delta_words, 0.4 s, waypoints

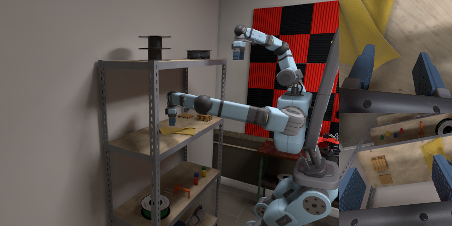R 458 14 1631, 0 100 0, -55 0 -83, 94. L 20 432 1549, 1 100 3, -11 3 -99, 55. Camera 1621, 0 23 97, 100 0 0

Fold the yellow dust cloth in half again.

R left 1 L left 49 down 57 near 4 tipaway 5 tipright 1 close 23
